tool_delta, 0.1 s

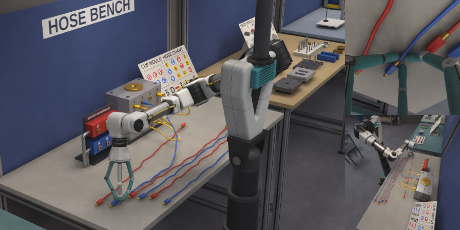R -195 1146 1818, 0 96 -28, 90 -12 -42, 12, tips 0 -13 199, 7 5 199, -12 7 199. Base. Camera 1159, 0 40 92, 100 0 0

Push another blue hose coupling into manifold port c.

R499501495500500500498t500498501i496496500m500500500 B500500500
